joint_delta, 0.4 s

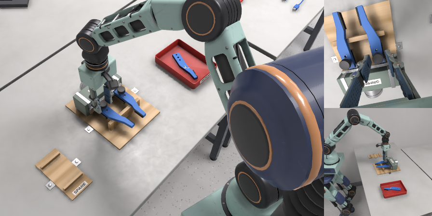R joints 2 42 27 92 -23 52 13, 546 156 936, 0 0 -100, -35 94 0, 38. Torso joints 384. Base. Camera -110 398 1845, 48 -35 -81, -53 -84 5

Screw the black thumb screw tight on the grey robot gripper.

R578537618497400533086500 T501
